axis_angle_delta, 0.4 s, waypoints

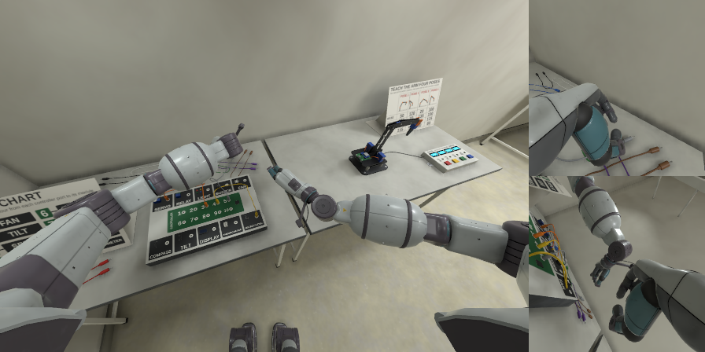R 616 -52 151, 77 27 -58, 29 66 70, 5, tips 24 40 133, 27 77 136, 9 54 93. L 831 186 108, 51 -21 -83, -38 -93 1, 6, tips 24 -39 133, 26 -77 136, 9 -54 93. Base. Head 0 51. Camera 134 0 740, 63 0 -78, 0 -100 0

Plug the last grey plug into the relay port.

right position: 0.0 0.0 0.0; index: 0.0 0.0 0.0; middle: 0.0 0.0 -0.1
left position: 0.2 0.0 -7.3; rotation: -0.15 -0.62 0.77 13.1; gripper: 0.6; thumb: 0.0 0.0 0.0; index: 0.0 0.0 0.0; middle: 0.0 0.0 0.0
base: 0.0 0.0 0.0
head: -0.1 -0.2
